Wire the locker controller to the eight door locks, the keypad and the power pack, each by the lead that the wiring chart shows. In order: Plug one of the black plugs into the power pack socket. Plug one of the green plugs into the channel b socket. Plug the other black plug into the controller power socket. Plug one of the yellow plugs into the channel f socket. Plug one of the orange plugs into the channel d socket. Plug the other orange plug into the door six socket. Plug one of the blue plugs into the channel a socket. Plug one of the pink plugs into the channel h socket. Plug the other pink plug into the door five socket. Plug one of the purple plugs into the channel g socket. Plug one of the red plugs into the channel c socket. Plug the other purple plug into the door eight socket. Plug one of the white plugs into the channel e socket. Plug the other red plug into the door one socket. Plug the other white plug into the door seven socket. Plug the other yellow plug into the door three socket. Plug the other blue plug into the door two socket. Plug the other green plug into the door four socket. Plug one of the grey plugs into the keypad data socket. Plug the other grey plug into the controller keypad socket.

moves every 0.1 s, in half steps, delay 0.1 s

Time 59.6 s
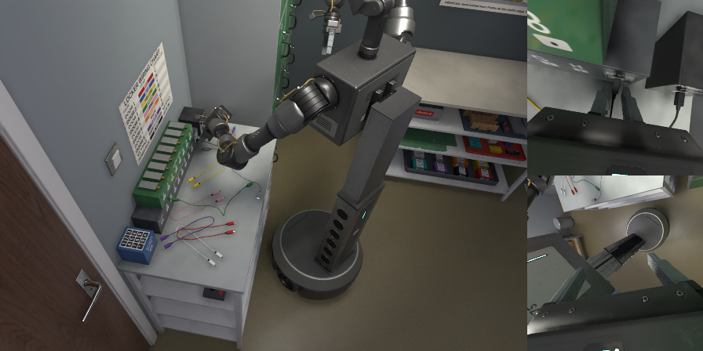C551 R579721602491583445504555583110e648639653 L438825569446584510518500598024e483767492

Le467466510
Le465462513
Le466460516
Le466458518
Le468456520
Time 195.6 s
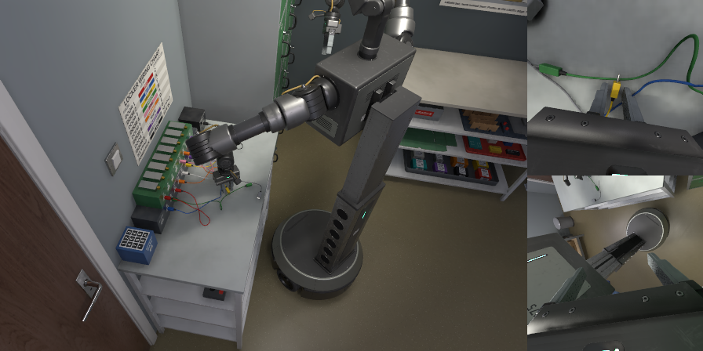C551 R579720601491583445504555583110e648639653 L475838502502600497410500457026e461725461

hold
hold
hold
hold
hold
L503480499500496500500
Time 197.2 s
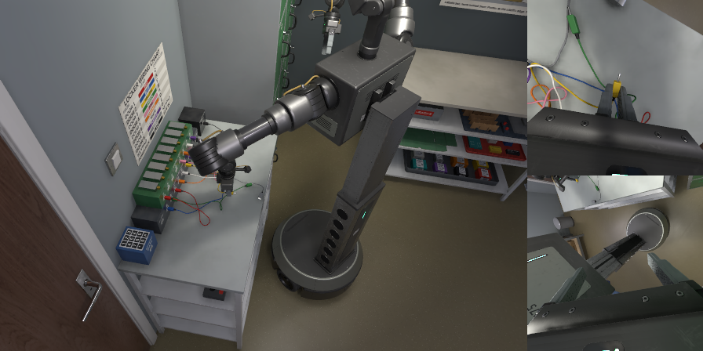C551 R579721602491583445504555583110e648639653 L478822486503600500507500400011e468712440

L486472462500406500500
L483472465500406500500
L475472472500406500500
L468470479501404498500
L461470486500404500500
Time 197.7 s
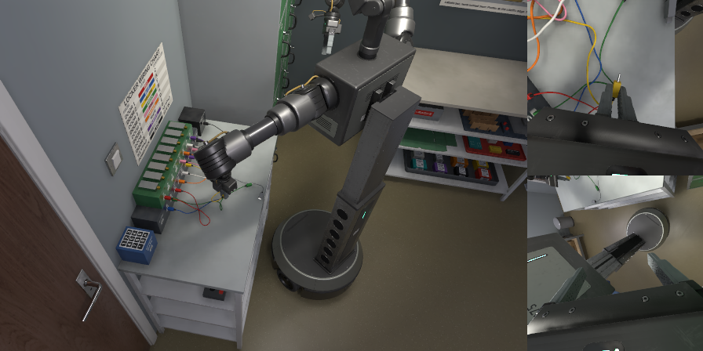C551 R579721601491583445504555583110e648639653 L474814477502600503582500443011e474703430

L458470494498406499500
L457470503498404499500
L457470507500406500500
L453470512500406500500
L449472519500404500500
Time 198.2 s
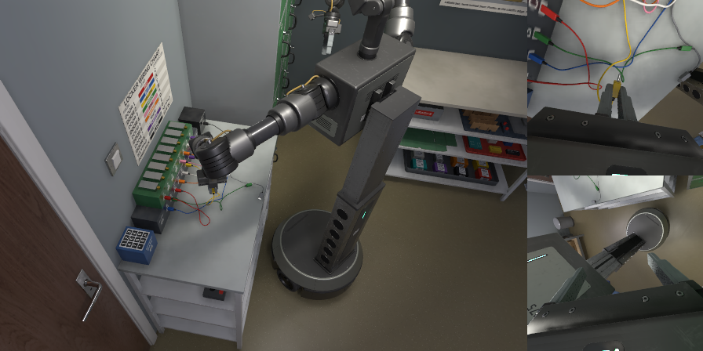C551 R579721602491583445504555583110e648639653 L462805476499600503596500529011e476699427

L445476526500404500500
L436484535500404500500
L430494540497408501500
L428502541497424501500e462522554
L424510536500442500500e464516555
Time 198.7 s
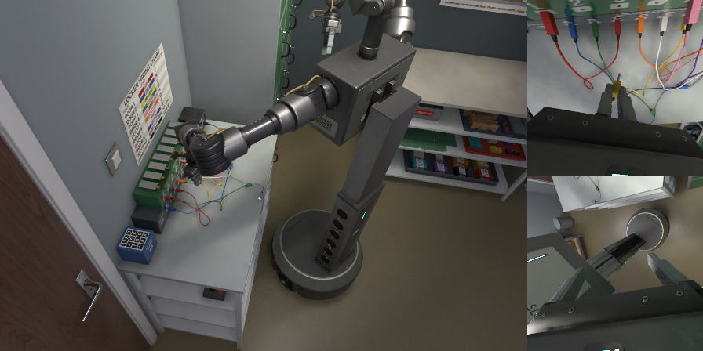C551 R579720601491583445504555583110e648639653 L445801485497600501540500592011e471703434

L427518526502466501500
L439524517501486503500
L458520509499496502500
L478514505
L492508502
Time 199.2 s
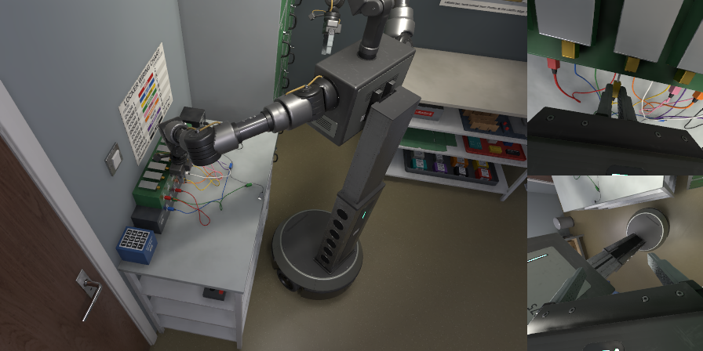C551 R579720602491583445504555583110e648639653 L429806491497600500518500598011e464707447

hold
hold
hold
hold
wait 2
L498500499501500506500
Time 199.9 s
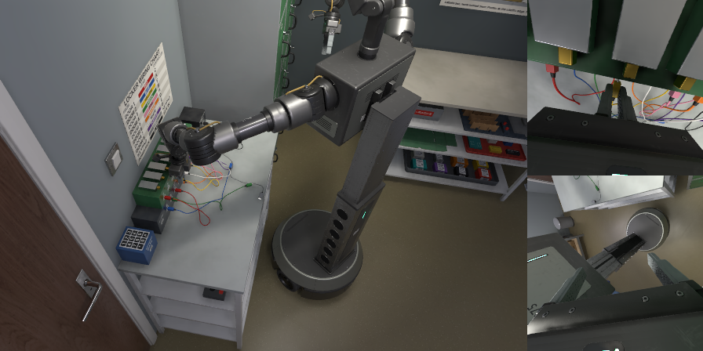C551 R579721602491583445504555583110e648639653 L429807491497600500518500598011e463708448

L497502501502500511500
L494500501502500508500
L492498502
L486498503
L483500503
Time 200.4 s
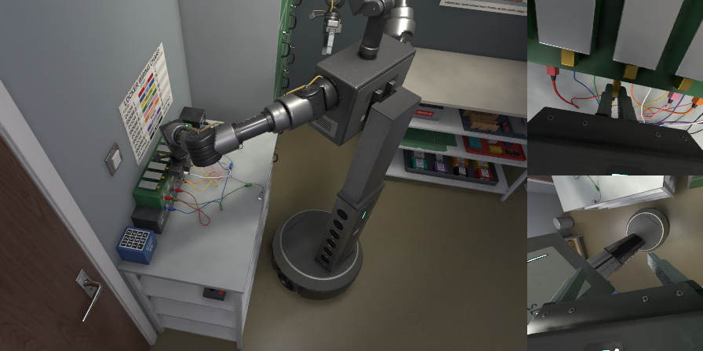C551 R579720601491583445504555583110e648639653 L427807491491600501518500598011e464708447

L481500504
L475498505
L475498505
L472500506
hold
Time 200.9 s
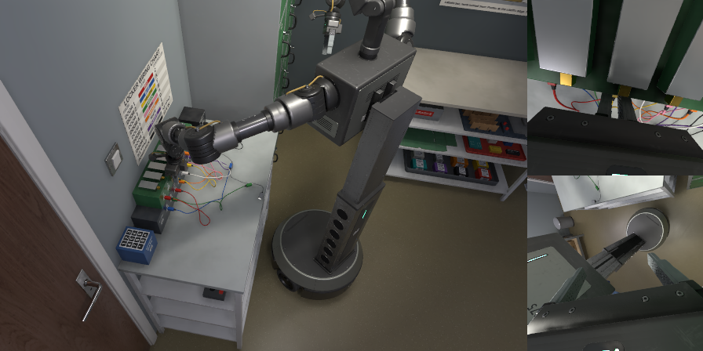C551 R580720601491583445504555583110e648639653 L423807492493600501519500598011e462709450

L481500504501498506500
L487500501
L496498499
L498498499
L500498500
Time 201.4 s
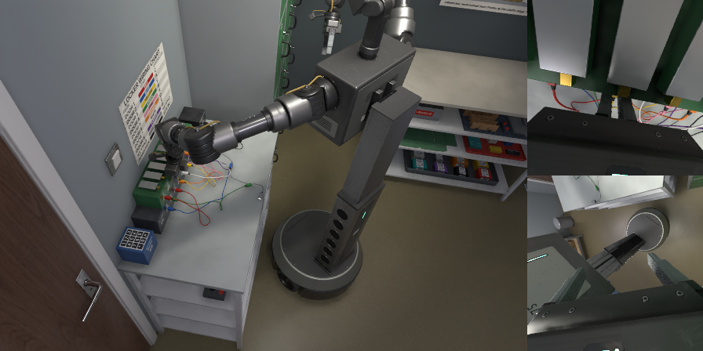C551 R579721602491583445504555583110e648639653 L423807492492600501518500598011e462709450

L502498501
hold
hold
L502498501500500500514
L502498501500500500513
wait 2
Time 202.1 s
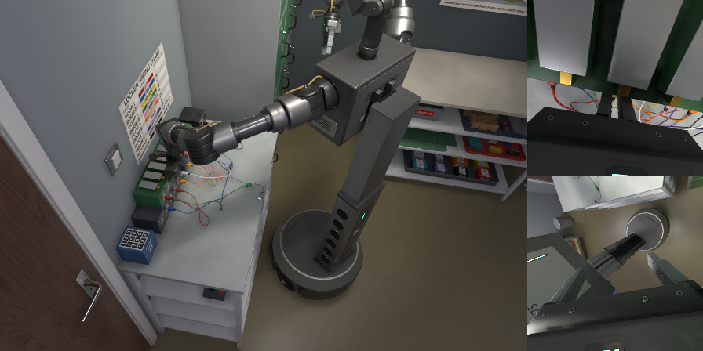C551 R579721602491583445504555583110e648639653 L423807492492600501517500598011e463709449

hold
hold
L501496498
L512486500500502500500
L527476503500504500500
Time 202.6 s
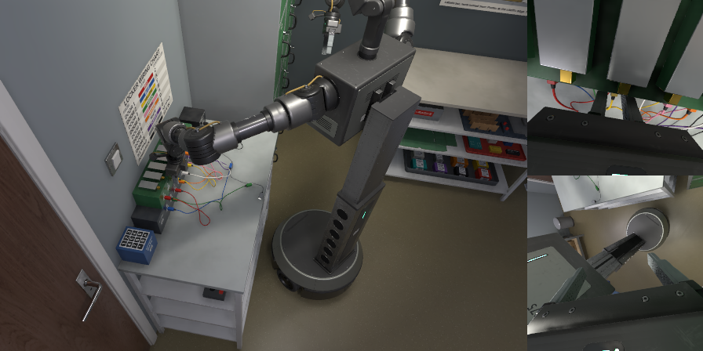C551 R579721602491583445504555583110e648639653 L424807492491600501518500598024e463708449

L559474508500512500500
L590482512500520500500
L608496518500526500500
L613512524501534498500
L614520534499542497500
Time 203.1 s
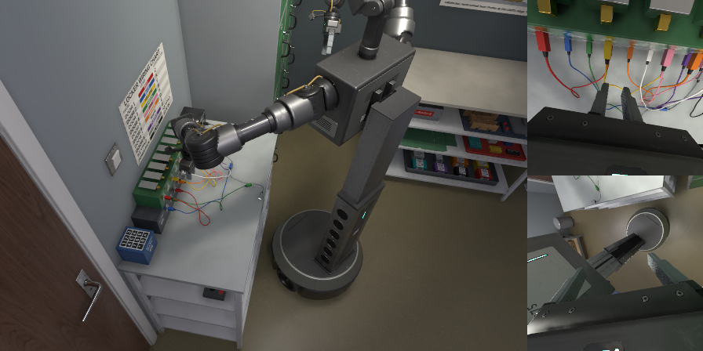C551 R579721601491583445504555583110e648639653 L442802494491600502531501595024e466706442

L608524543499548497500
L602528556499558497500e480526542
L589532566500566500500e474534562
L568536578500576500500e472542579
L549542590499580497500
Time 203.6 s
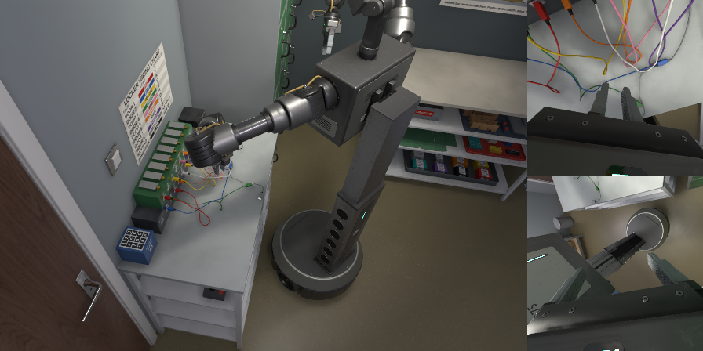C551 R579721601491583445504555583110e648639653 L470809507494600506573501569024e463712450

L528544600499580497500
L510544600498576499500
L503538586500564500500
L504532570500550500500
L502528544500530500500
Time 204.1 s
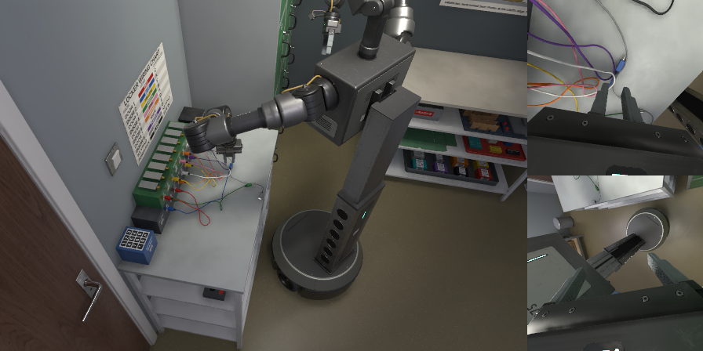C551 R579721602491583445504555583110e648639653 L477820532500600507600500505024e458724476

L499524523500516500500
L499514509
L499504502502502501500
hold
hold
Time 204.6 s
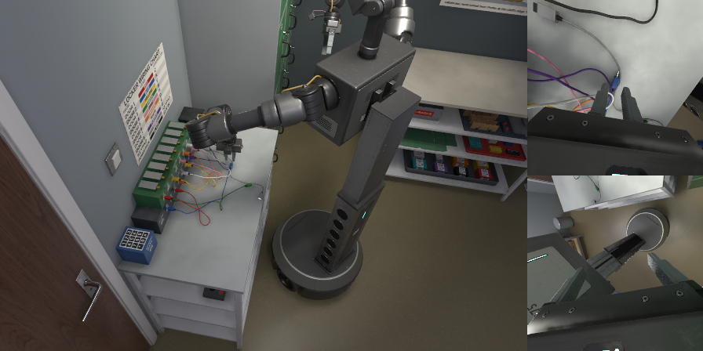C551 R579721602491583445504555583110e648639653 L477825539501600507599500489024e458728483

hold
hold
hold
L499512497500502500500
L499524497500506500500e503508507
L498536499500508500500e503512509
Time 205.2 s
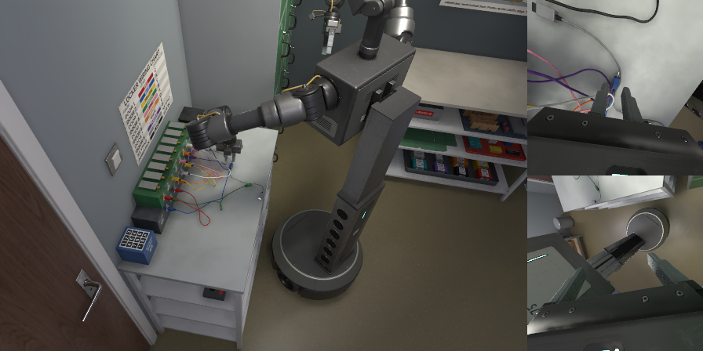C551 R579721602491583445504555583110e648639653 L477827539501600507599500488024e458728483

L499540502500506500500
L501536498
L501526498
L501518498
L500508500
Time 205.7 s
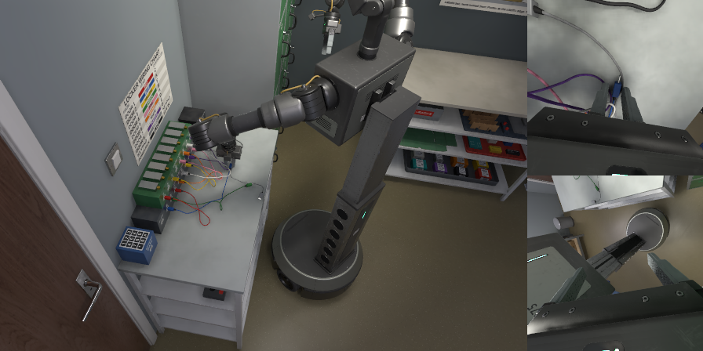C551 R579721602491583445504555583110e648639653 L477836538501600507599500484024e460732485

L499502502
hold
hold
L500500500500500500476
hold
hold
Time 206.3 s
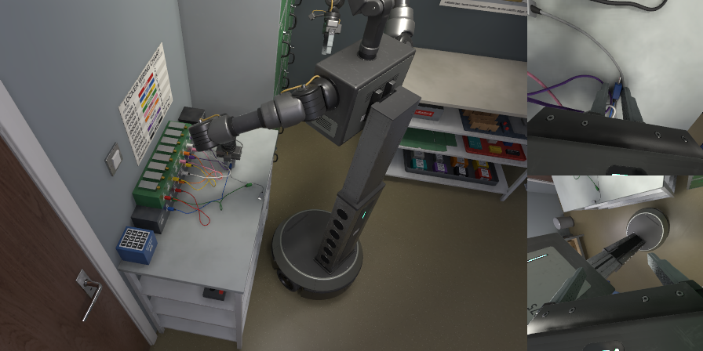C551 R579721602491583445504555583110e648639653 L476837539501600507599500484022e460733485

hold
hold
hold
L506486499
L513470494
L533464483
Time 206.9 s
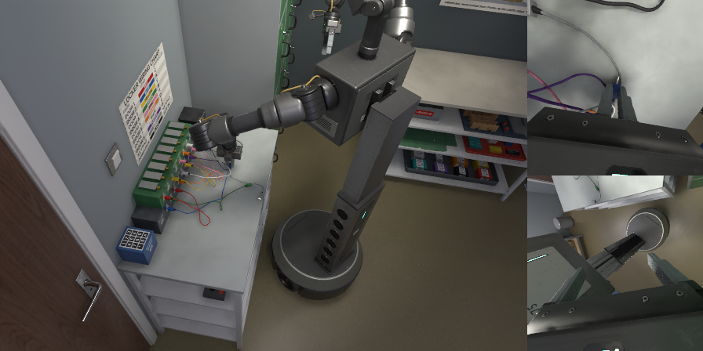C551 R579721602491583445504555583110e648639653 L477835538501600507599500484011e460733485

L548464467500498500500
L549462441500490500500
L540458418500482500500
L524454401500472500500
L507452392498462499500
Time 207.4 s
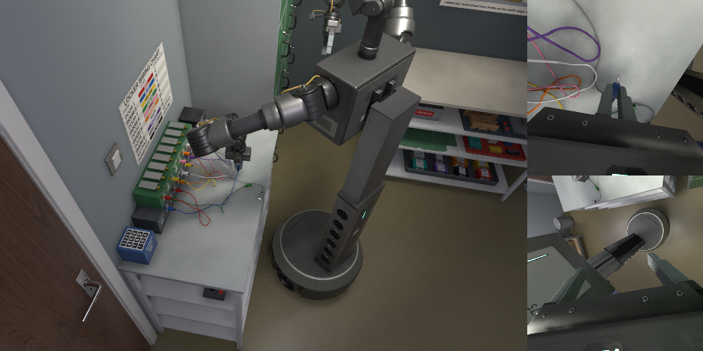C551 R579721602491583445504555583110e648639653 L488824524500600508600501494011e459728473

L485450392499454497500
L469450398501450498500
L456450404500444500500
L445454413500440500500
L430460420500434500500
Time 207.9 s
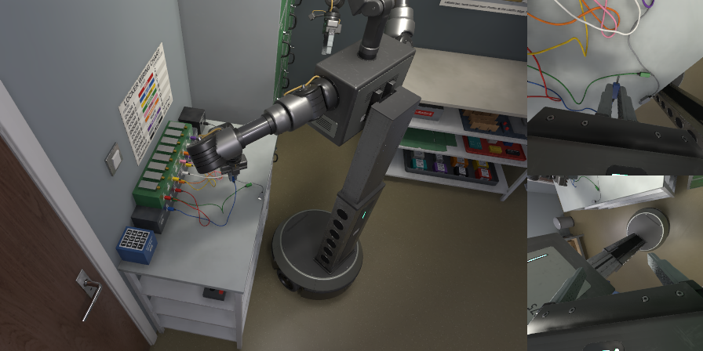C551 R579721601491583445504555583110e648639653 L481810496497600507592500540011e467711443

L417464426500430500500
L407466434498428499500
L399468443498428499500
L391478459499430502500
L386488477499434502500
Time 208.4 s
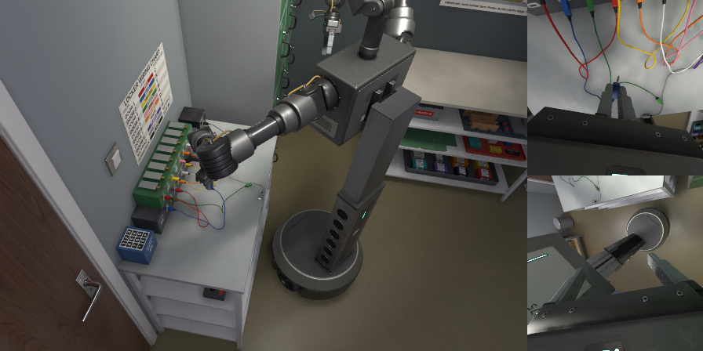C551 R579721601491583445504555583110e648639653 L456801478494600504547500588011e476699427

L391504495499454502500
L400518506499474502500
L417524513
L439524513499498502500
L461518508e480514530
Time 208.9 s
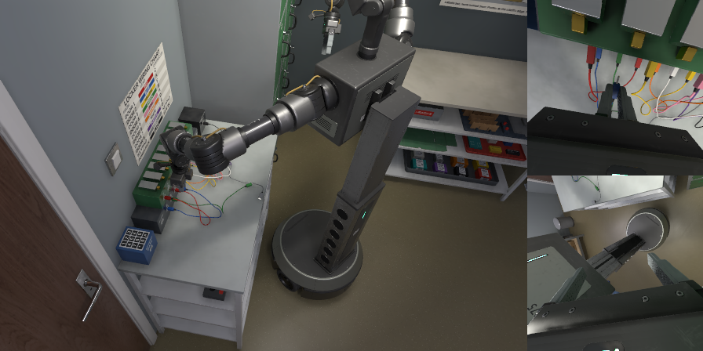C551 R579721602491583445504555583110e648639653 L430804478493600502517500598011e470703435

L479512503e487504520
L489504502
hold
L502500501
hold
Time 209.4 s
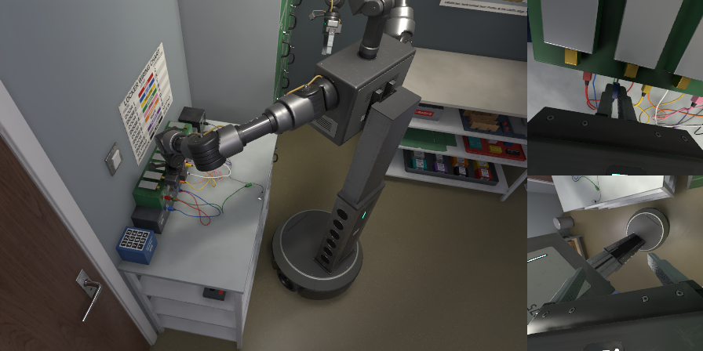C551 R579721602491583445504555583110e648639653 L426806478493600501518500598011e467705440

hold
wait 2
L493500503499500497500
L485498505499500494500
L481498507499500494500
L481500507
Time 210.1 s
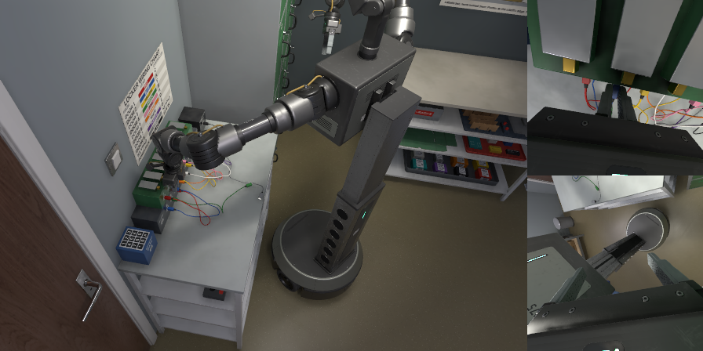C551 R579721601491583445504555583110e648639653 L424806479495600501518500598011e466706442

L480500506
L476500508
L476502508
L474502507
L477502506
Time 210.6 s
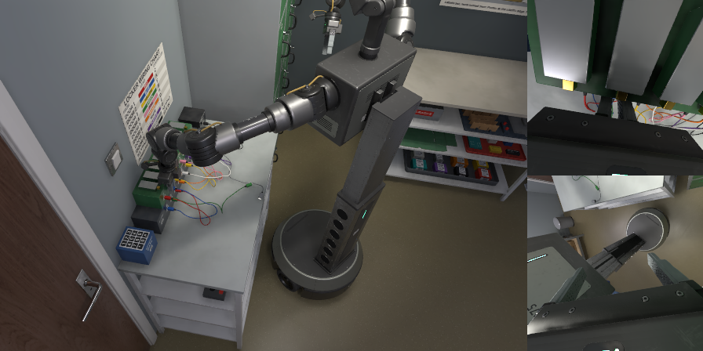C551 R580720601491583445504555583110e648639653 L420806480497600500518500598011e464708447

L480504506
L486504503
L493504503
L497504501
L499506502
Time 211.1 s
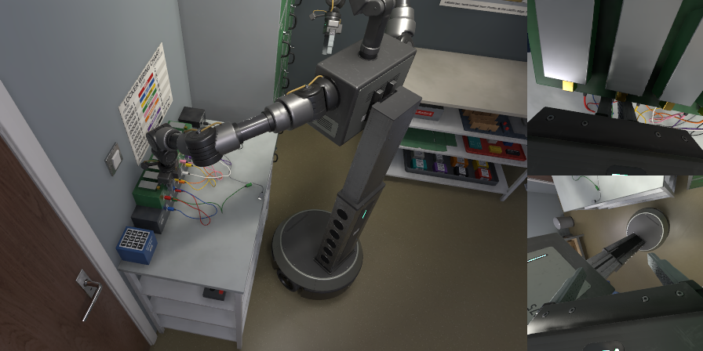C551 R580720601491583445504555583110e648639653 L420806480496600500518501598011e464708447

L501504503
hold
hold
L501504503501500498515
hold
hold
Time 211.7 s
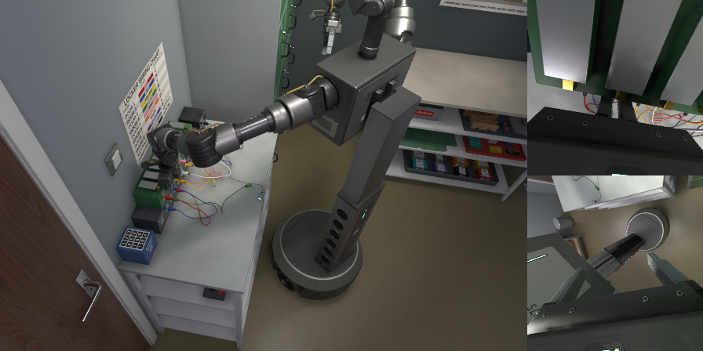C551 R579721601491583445504555583110e648639653 L420806480496600500517500598015e464707446

hold
L506490499500502500500
L513474499501504503500
L530468505501516503500
L552476515502532504500
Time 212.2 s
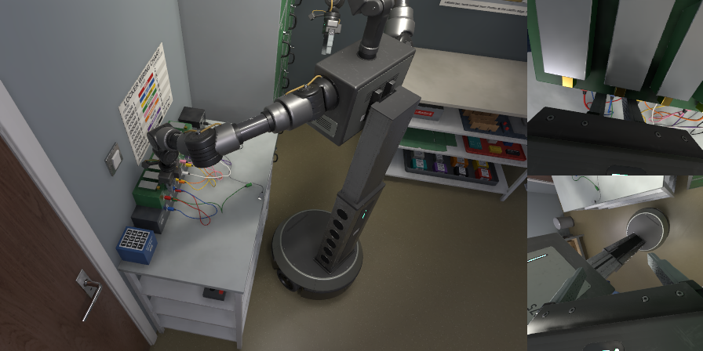C551 R579721602491583445504555583110e648639653 L421804480495600501519500598026e465706444

L573492524503552507500
L591510529505570511500
L596524532508584510500
L597530535511590509500
L593534537513592509500
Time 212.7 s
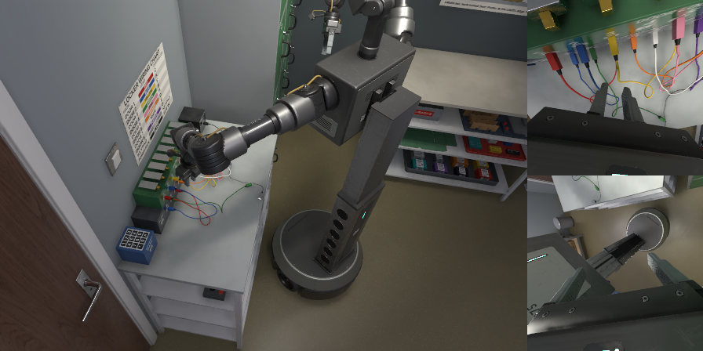C551 R579721602491583445504555583110e648639653 L441803486490599508567501574026e471703434

L593536537516592505500
L594536538515592503500
L595532541516592501500
L595532541516592498500
L594532538515592495500
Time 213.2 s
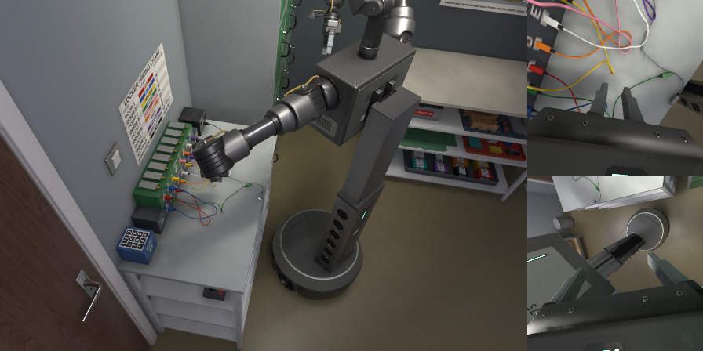C551 R579721601491583445504555583110e648639653 L467813497501596526600500498026e473704432

L592532534513590494500e476532540
L592532532513588492500
L581530530510576492500
L572530526507562493500
L551526521504544493500
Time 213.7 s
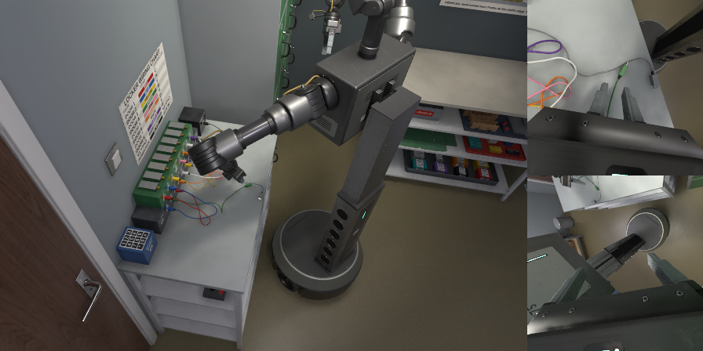C551 R579721602491583445504555583110e648639653 L491821506529592526567500426026e467714443

L529524514502528497500
L514518507501514498500
hold
hold
L500500500500500500500
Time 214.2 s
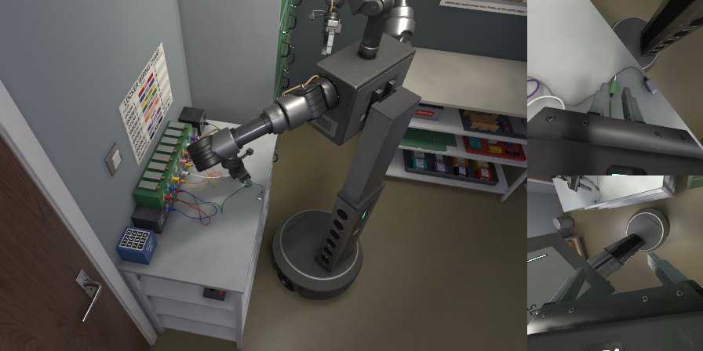C551 R579721602491583445504555583110e648639653 L499827509537591520547500412026e464721451

hold
hold
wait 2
L497516501
L494534501
L497540501
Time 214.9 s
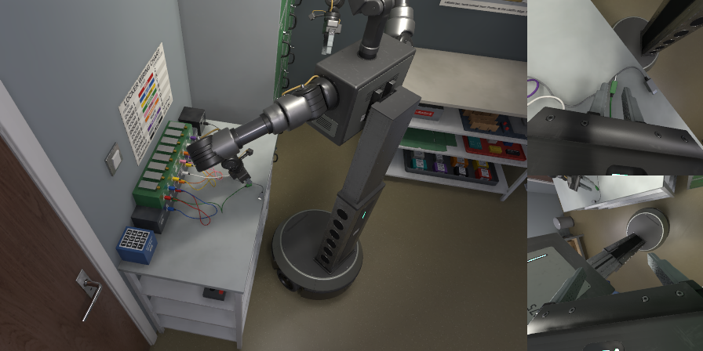C551 R579721602491583445504555583110e648639653 L499828510537591520547500412026e464721452

L499536502
L500526500
L501514498
L501506498
hold
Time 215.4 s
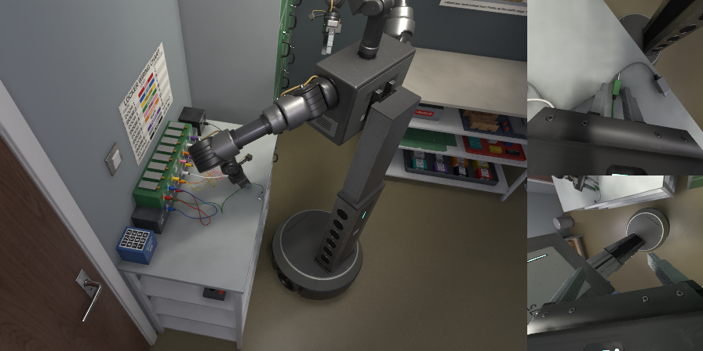C551 R579721602491583445504555583110e648639653 L498836510538590520547500412026e464726455

hold
L500500500500500500474
hold
hold
hold
hold
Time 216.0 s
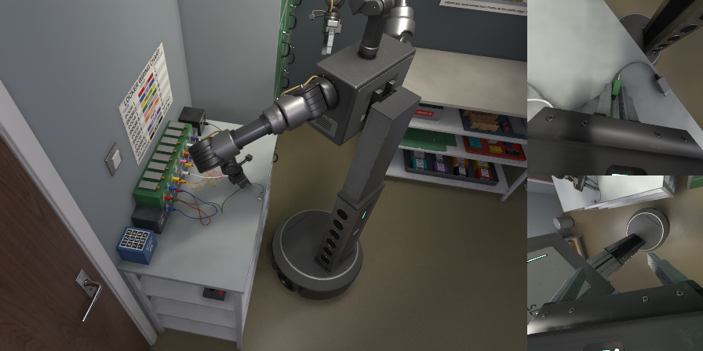C551 R579721602491583445504555583110e648639653 L498836510538590520547500412012e464726455

hold
hold
hold
L499480502500498500500
L493456503500492500500
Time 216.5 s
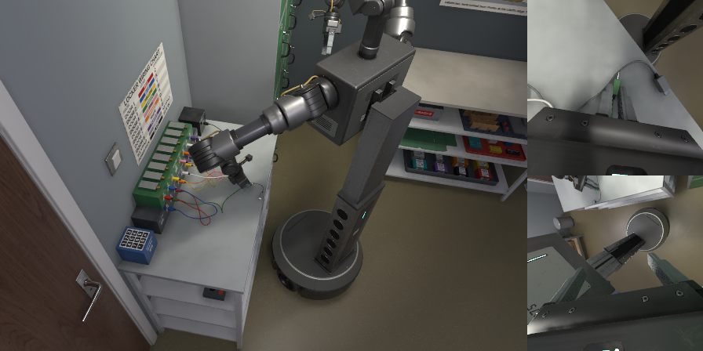C551 R579721602491583445504555583110e648639653 L499836510538590520547500412011e464726455

L476444501500472500500
L456442497500450500500
L440450494500428500500
L428462489500414500500
L422466487500406500500
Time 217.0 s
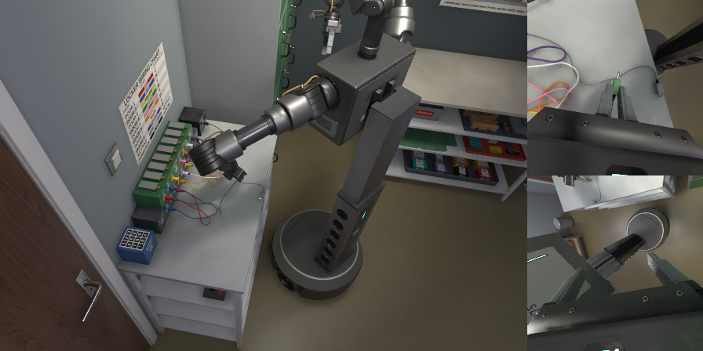C551 R579721602491583445504555583110e648639653 L488822509525591533580500440011e467716443

L421466486502404501500
L424466488502404501500
L428466486500402500500
L432468486500404500500
L435470486500404500500
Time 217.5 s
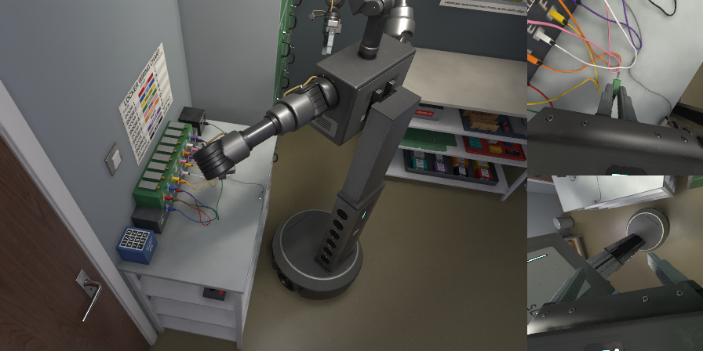C551 R579721602491583445504555583110e648639653 L467813505489591541596500527011e473706432

L431470488500402500500
L423470490500404500500
L411472494500412500500
L402476495499422502500e466512547
L407486499497442501500e468514553
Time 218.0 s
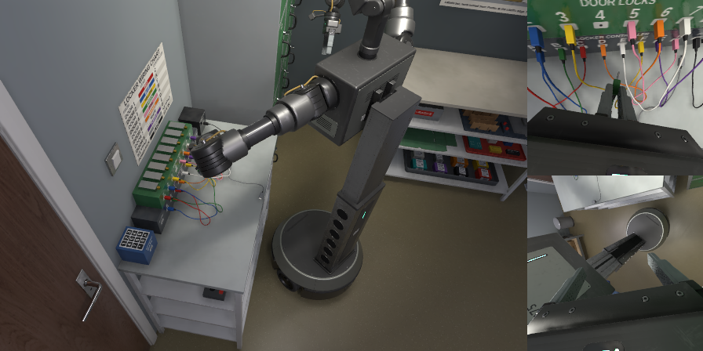C551 R579721601491583445504555583110e648639653 L446805502462591519542499591011e471706434

L418494504497460501500
L447506504498480499500
L470508502500492500500
L487504501
L497502501
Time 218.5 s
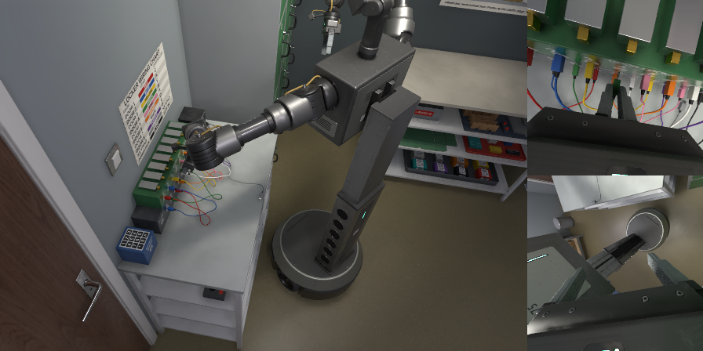C551 R579721602491583445504555583110e648639653 L430805503458591508518500598011e466709444

hold
hold
hold
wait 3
L498500503
L492500504
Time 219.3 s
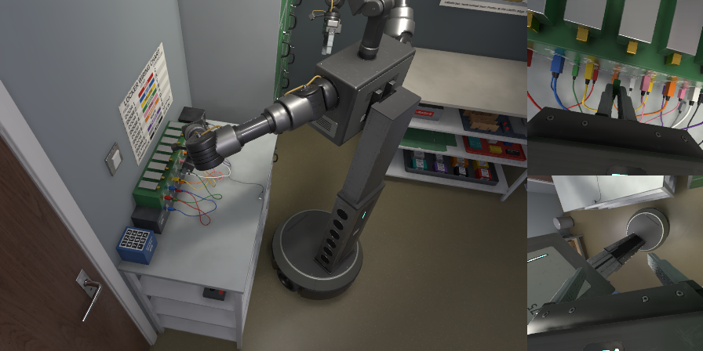C551 R579721602491583445504555583110e648639653 L430805503458591508518500598011e466709444

L487500506
L480500506
L476500508
L477500506
L476500508
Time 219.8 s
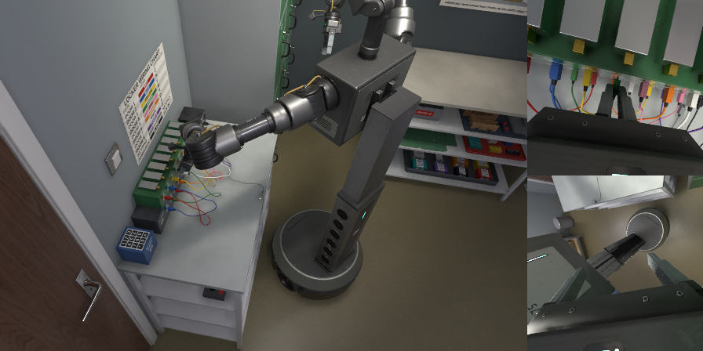C551 R579720601491583445504555583110e648639653 L427805504459591507518500598011e465710446

hold
hold
L492500504
L501500503
L503500502
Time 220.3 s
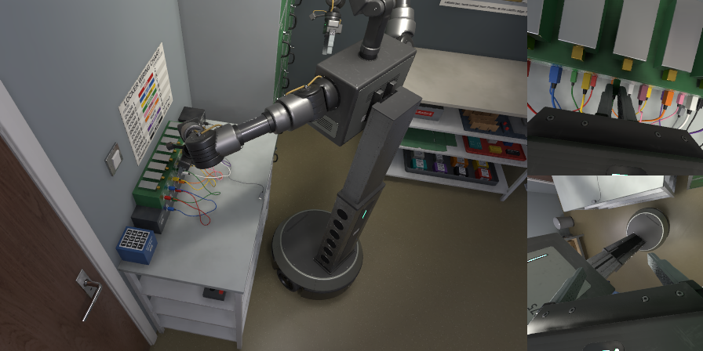C551 R580720601491583445504555583110e648639653 L426805504459591507518500598011e464710446

L506500502
hold
hold
L505500503500502500515
L505500503500502500514
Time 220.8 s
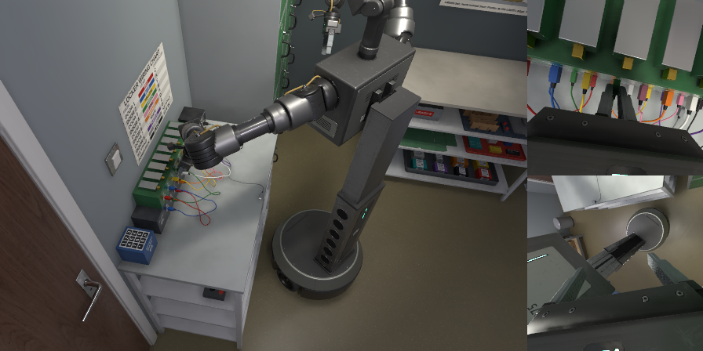C551 R579721601491583445504555583110e648639653 L426805504458590507517500599011e465710446

hold
hold
L504492498
L508476498501504498500
L518464505498512499500
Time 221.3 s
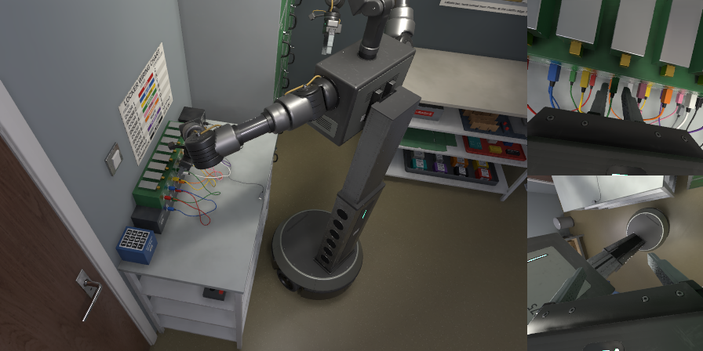C551 R579721602491583445504555583110e648639653 L427805505458590508518500598025e465710445

L534458518498518499500
L551458539498526499500
L565464562497536498500
L573474579495542497500
L576484588495540497500e471510562
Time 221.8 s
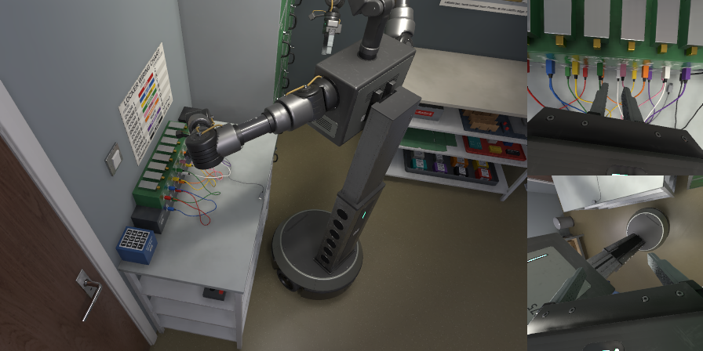C551 R579720601491583445504555583110e648639653 L438794512461591515538501593025e465707444

L572498591497532498500e467516579
L570508594498526499500e467524593
L566522596499518497500
L557530602501510498500
L541546594503500499500
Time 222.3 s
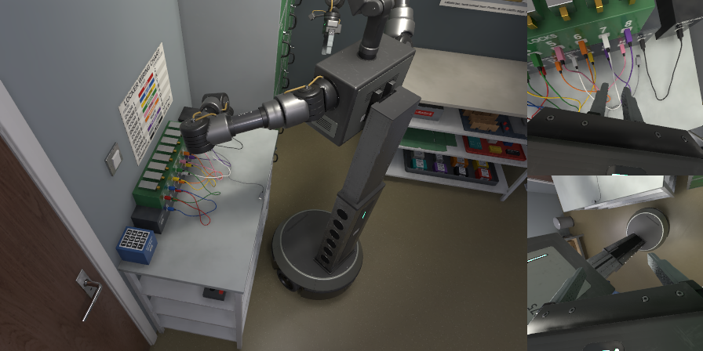C551 R579721602491583445504555583110e648639653 L457795537468592523563502578025e457713467

L521564576504488501500
L499578557504478501500
L477590542504472501500
L464584526503470502500e515546536
L458570513502472504500e512534525
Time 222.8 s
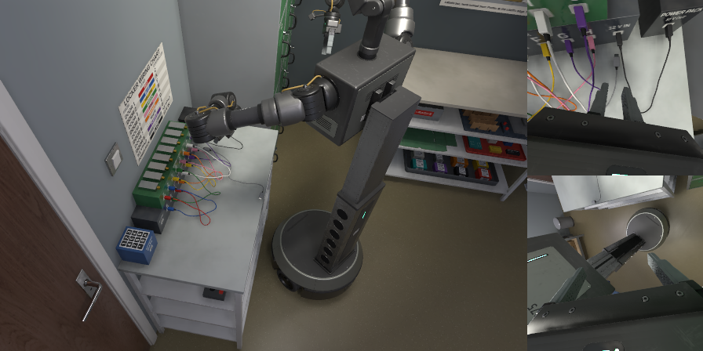C551 R579721602491583445504555583110e648639653 L461813557466591521552500585025e458727489

L462546506502480504500e508522513
L476528501502488501500
L487514498500494500500
L492508497500496500500
L494506498
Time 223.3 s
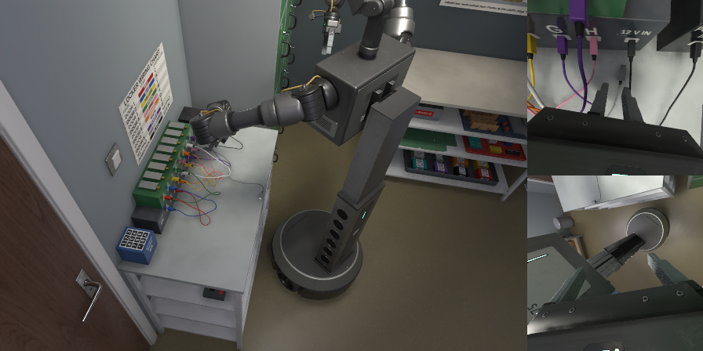C551 R579721602491583445504555583110e648639653 L453825559461591516538500593025e460733494

hold
hold
hold
hold
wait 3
L493512500
